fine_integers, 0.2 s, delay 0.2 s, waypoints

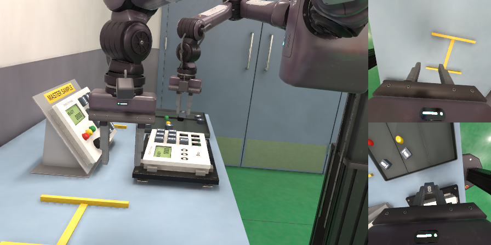R 427 -190 110, 0 0 -100, -100 3 0, 25. L 445 383 150, 0 0 -100, 97 26 0, 46. Base. Camera 263 893 378, 14 -95 -27, -98 -17 9
42660,-19020,10972,21888,-22474,-28,2476,44497,38273,14986,-19082,-24945,7,4633,0,0,0

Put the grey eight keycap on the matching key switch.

41286,-13029,11055,28396,-13553,-113,0,44471,38302,14995,-19084,-24947,-2,4633,43,-10,-4
